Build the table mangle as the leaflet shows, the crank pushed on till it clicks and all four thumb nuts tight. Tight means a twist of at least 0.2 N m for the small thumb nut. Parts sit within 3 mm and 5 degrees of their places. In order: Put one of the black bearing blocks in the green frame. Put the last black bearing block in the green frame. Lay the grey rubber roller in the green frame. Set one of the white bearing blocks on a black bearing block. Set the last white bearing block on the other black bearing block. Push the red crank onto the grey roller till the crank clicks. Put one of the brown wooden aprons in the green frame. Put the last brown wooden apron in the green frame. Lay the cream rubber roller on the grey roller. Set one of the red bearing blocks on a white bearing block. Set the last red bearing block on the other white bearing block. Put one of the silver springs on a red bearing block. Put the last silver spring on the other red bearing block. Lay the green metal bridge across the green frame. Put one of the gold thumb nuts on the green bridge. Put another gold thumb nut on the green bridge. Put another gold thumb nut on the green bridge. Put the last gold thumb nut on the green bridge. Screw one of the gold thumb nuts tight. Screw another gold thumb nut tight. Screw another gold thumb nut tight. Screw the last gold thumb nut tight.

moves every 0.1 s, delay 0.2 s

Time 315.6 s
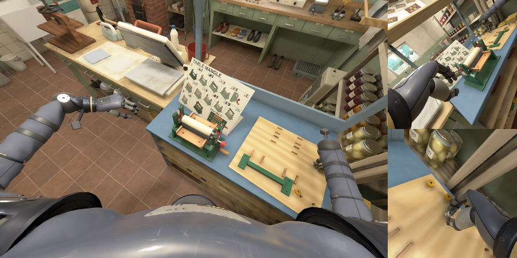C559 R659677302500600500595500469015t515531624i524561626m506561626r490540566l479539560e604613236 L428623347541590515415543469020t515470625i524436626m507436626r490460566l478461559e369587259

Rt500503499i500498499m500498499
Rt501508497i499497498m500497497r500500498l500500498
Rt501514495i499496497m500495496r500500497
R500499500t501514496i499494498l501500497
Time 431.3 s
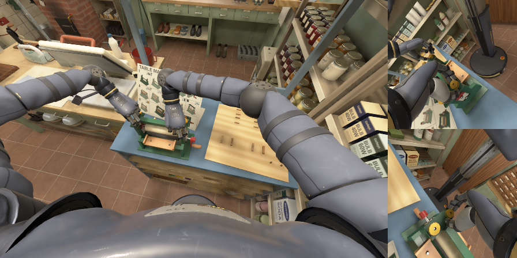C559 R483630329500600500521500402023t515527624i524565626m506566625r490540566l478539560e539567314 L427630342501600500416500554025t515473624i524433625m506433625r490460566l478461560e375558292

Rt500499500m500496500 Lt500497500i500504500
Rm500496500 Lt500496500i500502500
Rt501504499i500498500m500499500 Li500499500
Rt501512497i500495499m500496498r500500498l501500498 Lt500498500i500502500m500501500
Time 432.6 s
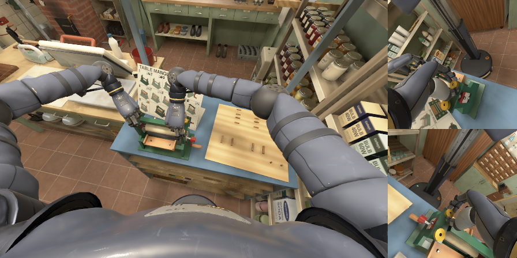C559 R483630329500600501467501406017t515531624i524563625m506561625r490540560l479539554e557571314 L427630342501600501457500590017t515468624i524438626m506435625r491460560l479461555e384558302

R500501499500552500500i498492497r500501498 L500500499500551501500t501484495i498508497m500506498r499499498l500499498
R500500498501547501500t503516495r500501498l500501499 L500500499500546501500t501483494
R500501498501541501500 L500500498500541501500l500499499e507494506
R499500498500525501500 L500500498500526501500r500499499l500499499
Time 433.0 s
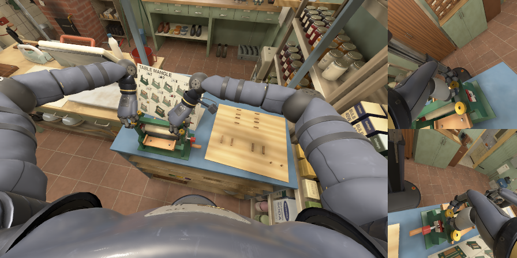C559 R483630329501600500409501458017t514531624i523563625m506562625r490541557l478540552e576571310 L427630342501600500534499594016t516469624i524439625m506436625r490460558l479460552e391557309

R499500498500509501500r500502499l500501499 L499500498500509500500
hold
Lr500498499l500499499
R499500498500499500500t503513496i499493498m500495498 Lt499486496i499506498m500504499r500499500
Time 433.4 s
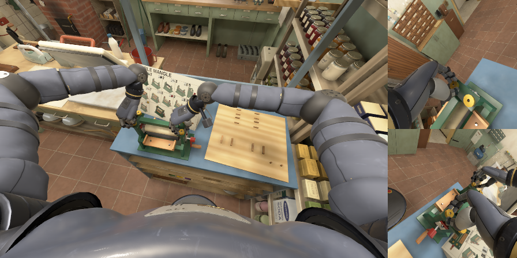C559 R483630329500600500401500488017t514531624i523563625m506562625r490542556l478541551e581570309 L427630342501600500562500579016t516469624i523439625m506436625r490459557l478459552e392556309

R499499498500495500500t501505499i500498500m500498500 L499499498500495500500t500495499i500502500m500501500
R499499498500489500500t500499500i500501500m500501500r500499500 L499498498500489500500t500501500i500499500m500499500r500501501l500501501
R499499498500475499500t500498500i500502500m500502500 L499499498500475500500t500502500i500498500m500498500r500501500
R499499499500461499500t500497500i500503500m500504500 L499499498501461500500t501503500i500496500m500497500e493503495
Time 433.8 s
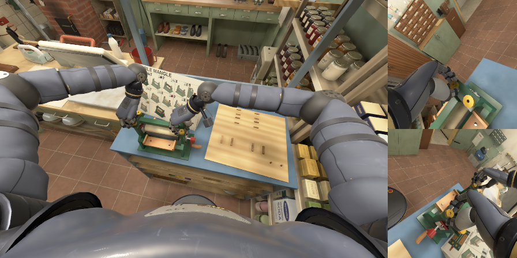C559 R483630329500600500402500483018t514530624i524564625m506562625r490543556l478541551e581570309 L427630342500600500558500582018t516470624i524439625m506435625r490458556l478458551e392556309

R499500500500453500500t500496500i500504500m500504500e461501510 L499500499501453500500t501503500i500495500m500496500
R499500500500450500500t500493500i500506500m500508500r500500503l500500503 L499500499500450499500t500506500i500492500m500495500r500501504l501501502
R499499500500449500500i500504500r500499504l500499503 L499500499500449499500l501502503
R499500500500449499500t501497500r500498508l501498506e448492505 L499500499500448499500i500495500m501497500l501501505
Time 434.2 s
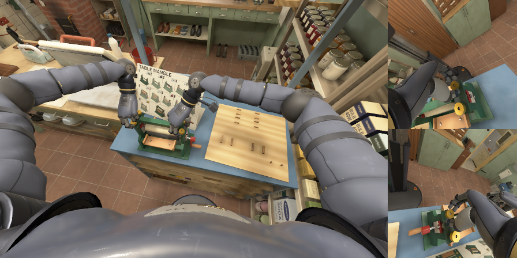C559 R483630329500600501436500423028t514525624i524569625m506567625r490542556l478541551e564572313 L427630342500600501492499600028t516474624i524433625m506431625r490459557l478459552e388557306

R500500500501449499500i500501500l500499504 L500500499500448499500r500500505
R500501500501450499500l500500503 L500501500500449499500l500500502e473498469
R500500500500464499500r500500502l500500502 L500501500500464499500r500500504l500500502
R501500501500485499500r500500502l501499503 L501499500500485499500
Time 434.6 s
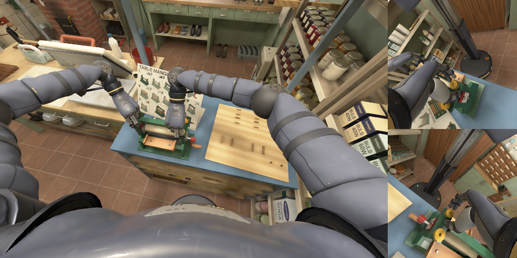C559 R483630329499600500508500400035t515522624i524571625m506572625r490540564l478540557e543569314 L427630342500600500424500565035t515478624i524428625m506428625r490460563l479461557e377558295

R502501502501497499500 Lr500500502l500500502
Rt498499500 L503500501
R501500501
hold
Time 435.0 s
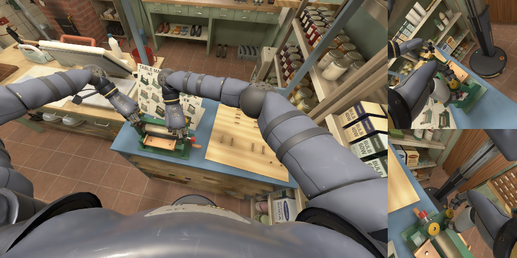C559 R483630329500600500522500402035t515522624i524572625m506572625r490540566l479539560e539568314 L427630342501600500416501554035t515478624i524428625m507428625r490460566l478461559e375558292

Rt500505500i500496500m500496500 Lt500495500i500505500m500505500l501500501
hold
Ri500496500m500496500 Lt500495500i500505500
Rt500504500i500496500m500496500 Lt500496500i500505500m500505500
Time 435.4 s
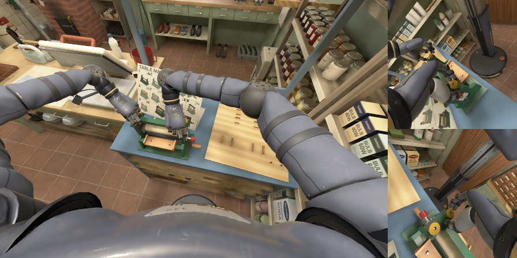C559 R483630329500600501521500402029t515525624i524569625m506569625r490540566l479539560e540568314 L427630342501600500416501554029t515475624i524432625m507432625r490460566l479461560e375558292

Rt500504500i500496500m500496500 Lt499496500i500505500m500505500
Rt500504500i500496500m500496500 Lt499496500i500505500m499500500
Rt500504500i500498500m500495500 Lt500496500i500501500m500499500
Rt500499500i500501500m500496500 Lt500496500
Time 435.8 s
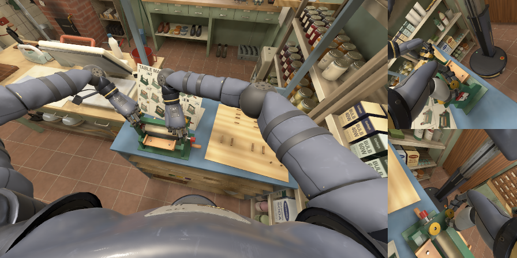C559 R483630329500600501521500402021t515529624i524565625m506565625r490540566l479539560e539568314 L427630342501600500416501554020t515471624i524436626m506434626r490460566l479461560e375558292

Ri500501500m500495500 Lt501496499i499503499m500504499r500500499l500500499
Rt500506498i500496499m500498499l500500499 Lt501493497i499507498m500507498r500500497l500500498
Rt501512497i499493499m500496498r500500497l500500498 Lt501490496i499509497m499508497l500500497
Rt501510498i499495499m500497498l501500497 Li499508498r500500497
R500500500500507500500 L499500500501506500500t501488497m500507498r500500497l501500497
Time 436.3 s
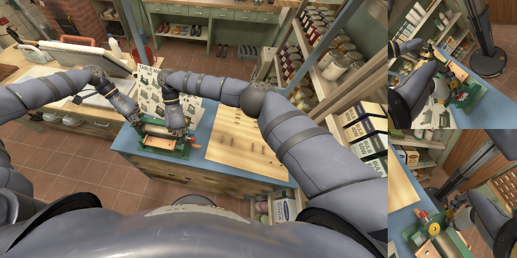C559 R483630329500600501521500402019t515529624i524565625m506562626r490540566l479539559e539568314 L427630342501600500416501554018t515469624i524437625m506434625r490460565l479461558e375558292

R500500500500528500500t501510497i499494498m499495498r500500497l501501497e524503502 L499500500501527501500t501487496i499508498m500508498
R501501500500546501500t501512497 L500500500500546501500t501485495i499509497m500509497r500500497l501499498
R502501500500553501500r500500497l500500498e552509500 L501500501500553501500r500500497l500500498e528499530
R501500500500554501500t502514496i499493498m500495498r500500497l500500498 L501500500500554501500t502487496i498507498m500508497l500500498
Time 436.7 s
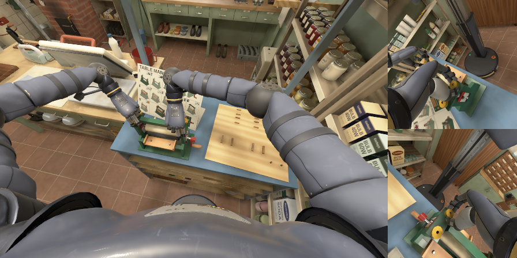C559 R483630329500600501483501402017t514531624i524564625m506562625r491540561l479540555e550570315 L427630342501600501442500582016t515468624i524438625m506435625r491460561l479460555e381559299

R500500499500554501500t503515496i499492498m500493498l500500498 L500500499500554501500t501485496i498508498r499499497l500500498
R500500499500552501500t503517495i499491497m500493497r499501497l500501498e550501491 L500500499500552501500t501484495l500499498e519494516
R500500498500548501500l500501498 L500500499500548501500
R500500498500543500500 L500500499500543501500r500499499l500499499
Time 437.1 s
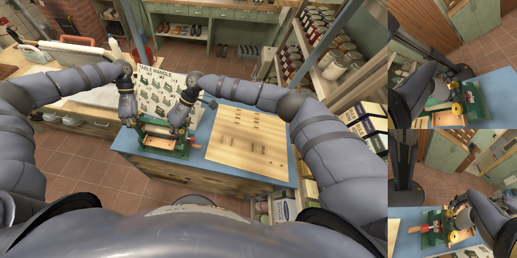C559 R483630329501600500416501445017t514531624i524563625m506561625r491540559l479540553e572572312 L427630342501600501520499598017t516469624i524439625m506436625r490460558l479460552e390557307

R499500498500530500500t504517495r500501499l500501499 L499500498500530500500
R499500498501513501500 L499500498500513500500
Lt500484495r500499499l500499499
R499500498500500500500r500501499l500501499 L499500498500500500500
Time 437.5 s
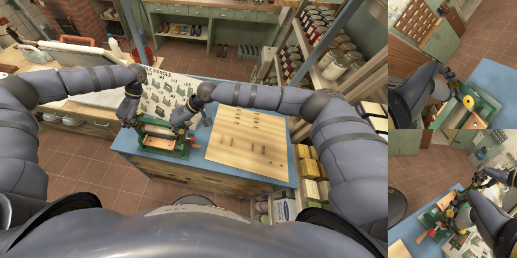C559 R483630329500600500401500487016t513531624i524563625m506562625r490541557l478541552e581569309 L427630342501600501561499579016t516469624i524439625m506437625r490459557l478459552e392556309

Rt505516495i498492498 Li499506498m500506498
R499499498500497500500t502508498i499496499m500497499 L499499498500496500500t500492498i500503499m500503499
R499499498501492500500t500499500i501500500m500501500r500499501l500499501e496498502 L499498498500491500500t500501500i500499500m500499500r500501501l500501501
R499499498501479499500t500498500i500501500m500502500 L499498498500479500500t500502500i500498500m500498500
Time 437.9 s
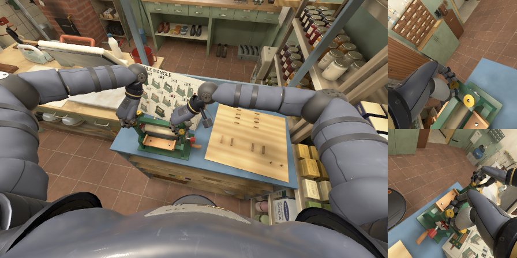C559 R483630329500600500401500487017t514531624i524564625m506562625r490542556l478542551e581570309 L427630342500600501560499580017t516469624i524439625m506436625r490458556l478458551e392556309

R499499499500464499500t500497500i500503500m500503500 L499499498500464500500t501502500i500497500m500497500e495502496
R499500500500455499500t500497500i500504500m500504500 L499500499500455499500t501503500i500496500m500496500
R499500500500451500500t500493500i500507500m500508500r500500502l501500501 L499500500500451499500t501506500i500491500m500493500r500500502l501500501
R499500500499449500500i500505500r500498503 L499501500500449499500t500507500m500495500r500502503l501501504e481504483
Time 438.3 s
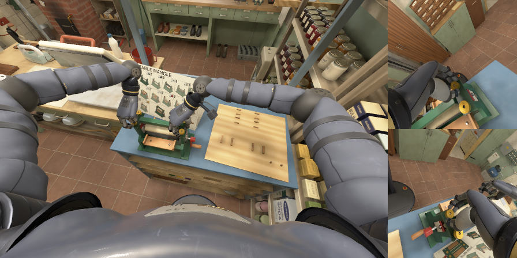C559 R483630329500600501419501442023t514527624i524566625m506565625r490541557l478541552e571571312 L427629342500600501516499599024t515473625i524436625m506433625r490459557l478459552e390557308

R499500500500449499500t501496500r500499505l501498505 L499500500500448499500t499504500r500501506l500501503
R500500500501449499500l500499504e448489504 L500500499500448500500r500500504l501503503
R500501499501448499500r500500503 L500501499500448500500i500499500r500500503l501502503
R500500500500458499500r500500502l500500502 L500501499501458499500t500499500r500500502e477497473
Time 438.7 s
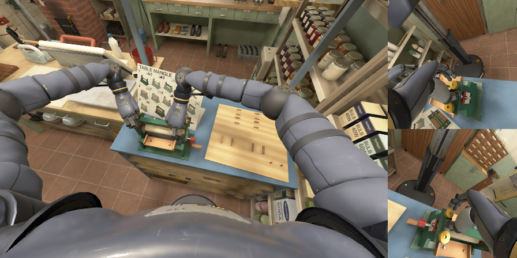C559 R483630329499600500483500401035t514522624i524571625m506572625r490540562l479540556e550569315 L427630342500600500442500582036t515479625i524429625m506428625r490460562l478460555e381559299

R501500500500479498500r500500502 L501500499501479499500r500500502l500500502
Rr500500502l500500502 L502499500500494499500r500500502
R502501502r500500502
Lr500500502l500499501
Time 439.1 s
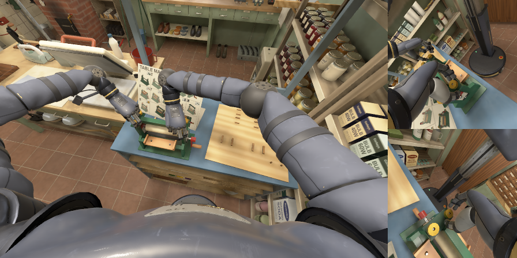C559 R483630329500600500521500402035t516522624i524571625m506572625r490540564l478540558e540568315 L427630342500600500416500554035t515478625i524428625m506428625r490460565l479462558e375558292

Rr500501501l501499501
Ll500499501
Rt500503500i500497500m500497500 Lt500496500i500503500m500503500
Rt500505500i500495500m500496500 Lt500495500i500505500m500505500
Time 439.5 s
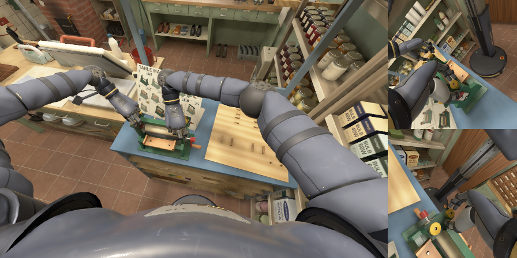C559 R483631329501600500521500402035t515522624i524571625m506572625r490540566l479539559e539568314 L427630342500600500416500554035t515478625i524428625m506428625r490460566l479461559e375558292

R501500500m500496500 Lt500495500i500505500
Rt500505500i500495500m501496500 Lt500495500i500505500m500505500
Rt500504500i500495500m501496500 Lt500495500i500505500m500505500
Rt500504500i500495500m500496500 Lt500496500i500505500m500501500
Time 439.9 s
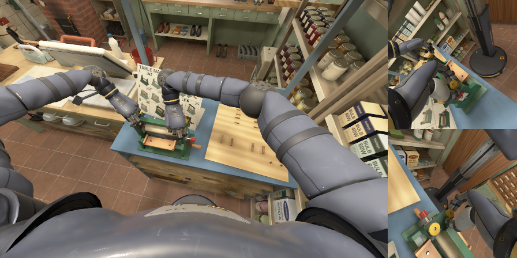C559 R483631329501600500521500402025t515527624i524566625m506567625r490540566l479539559e539567314 L427630342500600500416500554025t515473625i524433625m506433625r490460566l479461559e375558292

Rt500504500i499500500m500496500 Lt500496500i500505500
Rt500499500m500496500 Lt500498500i500501500
Ri500501500m500496501 Lt500494498i499503499m500505498r500499499
Rt500505498i500496499m500499499 Lt501489497i499506498m500508498r500500497l500500497
Rt501512497i500493499m499496498r500500498l500501498 Ll501500497
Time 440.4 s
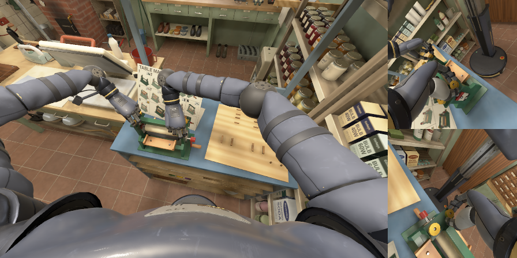C559 R483631329501600500521500402021t515528625i523565626m507563626r490540566l479539559e539568314 L427630342500600500416500554019t515469625i524437626m506433626r490460566l479461559e375558292

Rt501514496i499492498m499495497r500500497l500500497 Lt501489497i499507498m500508498r500500497
R500500500500502500500t501513497 L500500500500502500500r500500497l501499498
R500500500500521501500m500495498r500500497l501500498 L500500500501521500500t501489496l500500498
R500500500501542501500r500500497l501501498e539507503 L500500500501542500500t501488496m499508497r500500497l500500498
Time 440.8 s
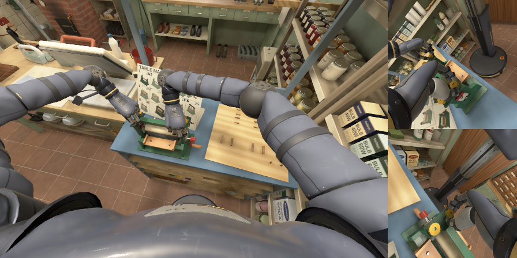C559 R483631329501600500520500402018t515530624i524563626m506562625r491540563l479539557e540568314 L427630342501600500416500555017t516468624i524438625m507435626r491460563l479460556e375558292

R501500500500552501500l501501498 L500500501500552501500t501487496i499507498r500500497l500500498
R501500500500554501500t502513496r500500497l500500498e554508497 L501500500500554502500l500499498e527497528
R500500499500554501500t502515496i499492498m500495498l500500498 L500500500500554501500t501485495i499507498m500508497r499499497l500499498
R500500499500553501500t503516495i498491497m500494497r499500497l500500498e552502491 L500500499500553501500t500483495i498508498m500508497l500499498
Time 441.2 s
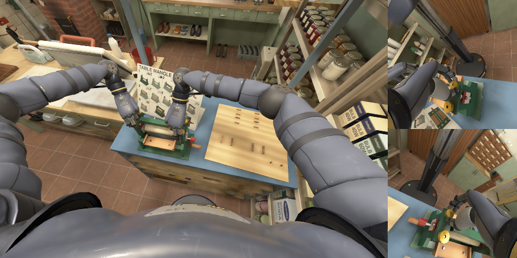C559 R483630329501600501450501414017t514531624i524563625m506562625r491540560l479540554e559571314 L427630342501600501474499597016t516468624i524438625m506436625r491460559l479460553e385559303

R500500499500549501500t503517495l500501498 L500500499500549501500
R500500498500544501500r499501498 L500500499500544501500r500499499l500499499e509491508
R499500498501536501500m500494498l500501499 L499500498500535500500
R499500498500519501500 L499500498500519500500
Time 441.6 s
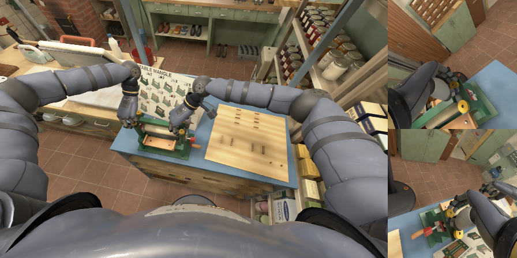C559 R483630329500600500404500471017t514531624i524563625m506562624r490540558l479541552e578570310 L427630342500600501547499588016t516469624i523439625m506436625r490459557l478459552e392556309

Rt504517495r500502499l500501499 Li499506497r500499499
L499500498
hold
R499499498501498500500t502510498i499494499m500496499 L499499498500497500500t499489497i500504499m500504499
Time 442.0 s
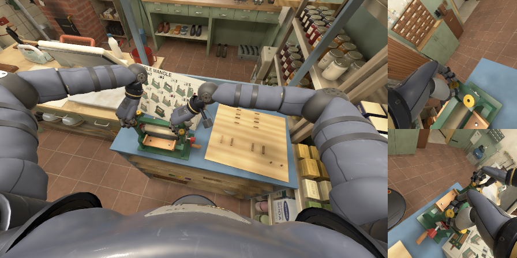C559 R483630329499600500401499488017t514531624i524563625m506562625r490542556l478542551e581569309 L427630342500600501562499579016t516469625i523439625m506437625r490458556l478458551e392555309

R499499498501493500500t500502500i500499500m500499500r500499500 L499499498500493500500t500498500i500501501m500501500
R498498499500484499500t500499500i500501500m500501500 L499498498500483500500t500501500i500499500m500499500
R499499499500468499500t500498500i500502500m500503500e478513503 L499499498500467500500t500502500i499497500m500498500
R500500499500455499500t500497499i500504499m500504499 L499500499500455499500t501503499i500496499m500496499
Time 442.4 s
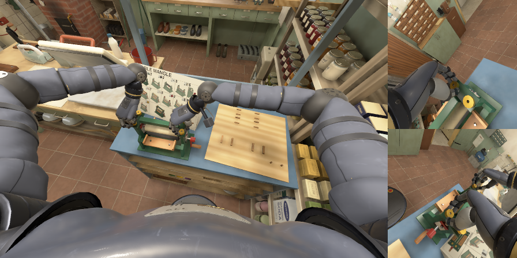C559 R483630329500600501403500476019t514529625i524564626m506562625r490542556l478542551e579570310 L427629342500600501551499586019t515471625i524439626m506436626r490458556l478458551e392556309

R499500500500450499500t500494500i500506500m500507500r500500502l500499501 L499500500500450499500t501505499i500493500m500494499r500501502l500501501
R499500500500449500500t500494500i500506500m500508500r500500504l501498503 L499500500500448499500t500507499i500492500m500494500l500500503e481503483
R499500500500449499500t501496500m500506500r500499503l501498506 L500500499500448499500t499505500r500501506l500501503
R500500500500449499500t501498500m500502500r500499506l501498504 L500500499500448499500r500501504l501503504
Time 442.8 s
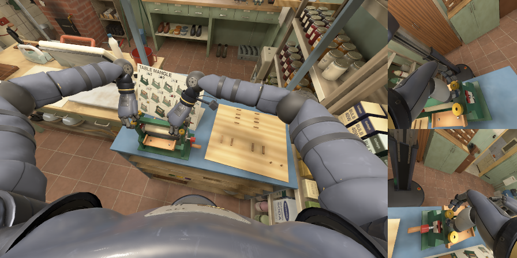C559 R483630329499600501444500417031t514524624i524570625m506569625r490541558l478541552e562573313 L427630342500600501482499598031t516476624i523432625m506430625r490459558l478459552e387559304

R500500500501449499500l500500502e450487502 L500500499500448499500m501499500l501502505e473499471
R500501500501455499500r500500504l500500502 L500500499500455499500t500499500r500500502l500500503
R501501500500475499500r500500502l500500502 L500500500500474499500r500500502l500499503
R502500501r500500502 Lr500500502l500500502
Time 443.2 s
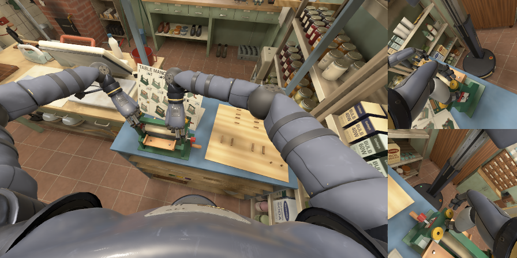C559 R483630329499600500515500401035t515522624i524571625m506572625r490540564l478539556e542569314 L427630342500600500420500560036t515479624i523429625m506428625r490460562l479461557e376559293

R502500502501499499500l500500502 L503500501r500500502
Lr500500502
Lr500500502
Rt500502500i500498500m500499500 Lt500499500m500502500
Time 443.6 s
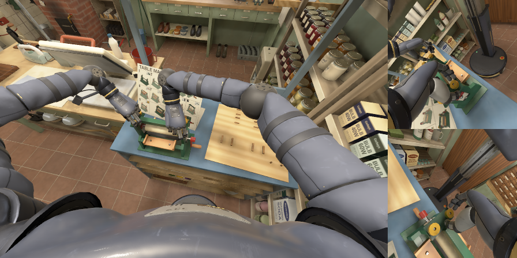C559 R483630329500600500521500402035t515522624i524572625m506572625r490540566l478539559e539568314 L427630342501600500416500554035t515478624i523429625m507428625r490460565l478461559e374559292

Rt500505500i500495500m500496500 Lt500495500i501504500m500505500
Ri500495500
Rt500505500i500495500m500496500 Lt500496500m500505500
Rt500504500i500495500m500496500 Lt500496500i500504500m500505500
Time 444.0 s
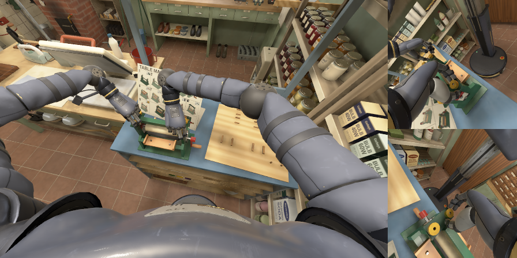C559 R483630329500600501521501402027t515526624i524568625m506569625r490540566l478539559e540568314 L427630342501600500416501554028t515475624i524431625m507432625r490460566l478461559e375559292

Rt500504500i500495500m500496500 Lt500496500i500504500m500502500
Rt500504500i500497500m500496500 Lm500499500
Rt500499500i500500499m500496501 Lt500496500i500504500
Rm500496500 Lt499496500i500504500
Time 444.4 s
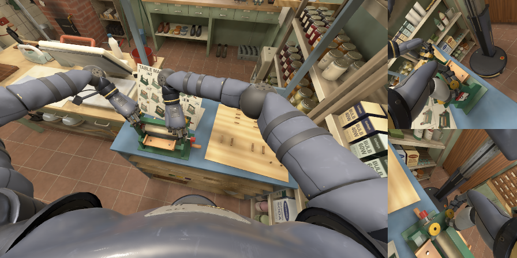C559 R483630329500600501521501402020t515529625i524564626m506564625r490540566l478539559e540568314 L427630342501600500416500554021t516470624i524436625m507433626r490460566l478461559e375559292

Rt500502500i500498500m501500500 Li500499500
Rt500509498i499494499m500498498r500500499 Lt500498499i499501499m500503499
Rt501514496i499492498m500495497r500500497l501500497 Lt501492497i499504498m499505498r500500498l501500498
Rt501514496 Lt501489496i499507498m499507497r500500497
Ri499492498r500500497 Lm499506498l501500497
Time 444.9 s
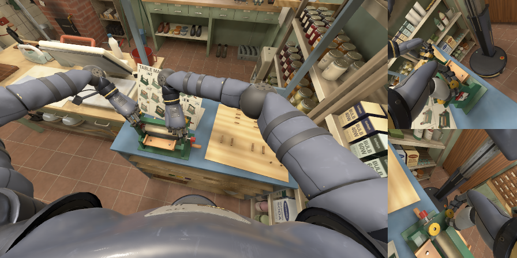C559 R483630329500600501521501402018t515530624i524564626m506562625r490540565l478539559e540568314 L427630342501600500416500554019t515468624i524436625m507433625r490460566l479461559e375559292

Rm499494498r500500497l501501498 Lr500500497
R501500500500516500500l501501498 L500499500501516501500r500500497l501500497
R501500500500539500500t501513496r500500497l500501498e534507502 L500499500501539501500
R501500500500551501500t502515495i498491497r500500497l500500498 L501500501500551501500r500500497l500500498
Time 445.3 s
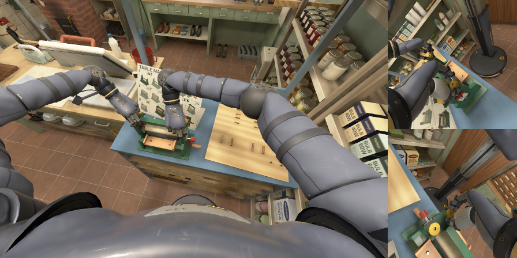C559 R483630329501600501511501401017t515530624i524563626m506561624r490540561l479540555e543569315 L427630342500600501422500562017t515467623i524437625m506433625r490460562l479461556e377559294

R501500500500554501500t502516495l500500498e553510497 L502500500499553501500m501506498l500500498e527497528
R501500499500554501500t503517495i498490497m500494498r500501498l500501498 L501499499500554501500t501489497r500499497l500500498
R501500499501554501500r500501498l500501498e554504491 L500499499500554500500t500487496i498506498l500499498
R500500499501551501500 L500499498500550501500t500485495i498507498m500506498
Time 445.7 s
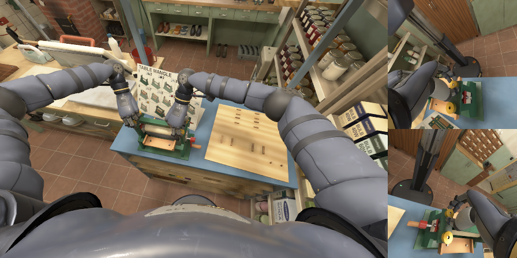C559 R483630329501600500436501423017t514530624i524563625m506561625r490540558l479540553e563573313 L427630342501600501490499600017t516468624i524438625m506435625r491460559l479461553e387559305

R500500499500546501500r499501499l500501499 L500499498500546501500t500484495r499499498e510492509
R500500498500538501500 L500499498500539501500l500499499
R500500498500521501500 L500499498500521501500r499499499
Rr500502499 L499499497500506500500
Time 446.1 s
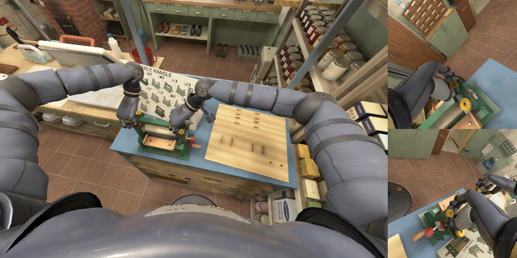C559 R483630329500600500402500482017t514530624i524563625m506561625r490542557l478542551e580572309 L427630342500600501557499582016t516468624i523438625m506436625r490459557l479460552e392556309

R499500498500501500500 Lr500498499l500499499
hold
hold
R499499498500495500500t502512497i499494498m500496499 L499499497500495500500t499489497i500504499m500503499
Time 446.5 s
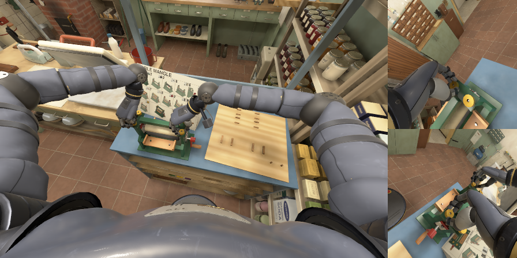C559 R483630329500600500401500488017t514530624i524563625m506561625r490543556l478542551e581572308 L427630342500600501561499579016t517468624i523439625m506436625r490457556l478458551e392556309

R499498498500488499500t501503500i500498500m500499500 L499498497500487500500t500497500i500501500m500501500r500501500
R499499499500474499500t500499500i500501500m500501500 L499498497500473500500t500501500i500499500m500499500
R500499499500460500500t500498500i500502500m500503500e471502508 L499498497500460500500t501502500i500497500m500498500
R500499499500453500500t499497500i500503500m500504500 L499499498500452499500t501502499i500496500m500496500
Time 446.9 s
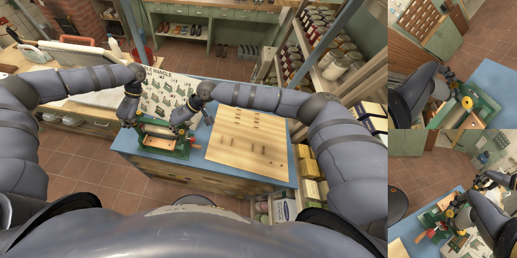C559 R483630329500600500406500467019t515529625i524564626m506562625r490543556l478542551e577573310 L427630342500600501543499590019t515471625i523438625m506435625r490458556l478458550e391557308

R499499500501450500500t500495500i500505500m500506500r500499501l500500501 L499500499500449499500t501505499i500494500m500494500r500500501l500501501e484502487
R499500500500449500500t500494500i500507500m500509500r500498504l501498503 L499501500500448500500t500506499i500493500r500501502l501503503
R500500500500449499500m500507500r500499503l501497504e448490506 L500500500500448500500t499506500r500502506l500501504
R500500500501448499500m501504500r500498506l500499504 L500501499500448499500t499503500r500501504l501502504
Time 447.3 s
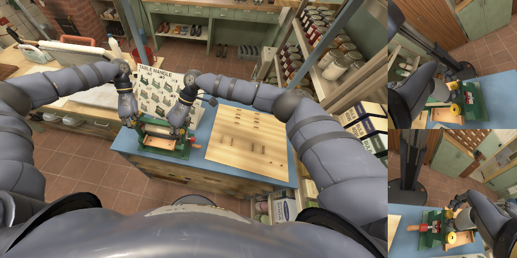C559 R483630329499600500453500412030t514524625i524569626m506568625r490542557l478542552e559572314 L427629342500600500471499596030t516476624i523432625m506429625r490458557l478459552e385558303

R500501500501450499500r500500504l500499502 L500501499501449499500i500498501l501500505
R500501500501467499500r500500504l500500502 L500500499501465499500r500500505
R500500500501487499500r500500502l500500502 L500499499500486499500l500500503
Rr500500502
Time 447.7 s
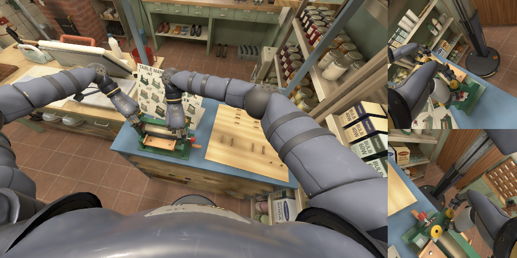C559 R483630329499600500519500402035t516522625i524572626m507572625r490541563l478540556e541569314 L427630342500600501417500556035t515478624i523428626m506429625r490459562l479461557e376559292

R502501502r500500502l500500502 Lr500500502l500500502
Rr500500502
hold
Rt500506500i500493500m500495500r500499501l501499501 Lt500496501i500506500m500504501
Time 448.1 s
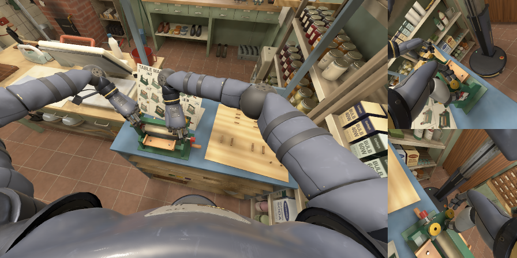C559 R483630329500600500521500402035t515522625i524572626m507572625r490541565l478540558e539569314 L427630342500600500416500554035t515479624i523428626m506429625r490460566l479461559e374559291

L500500499
Rt500506500i499493500m500495500 Lt500496500i500506499m500505500
Rt500505500i499493500m500495500 Lt500495500i500506500m500506500
Rt500505500i500493500m500495500 Lt500495500i500506500m500506500
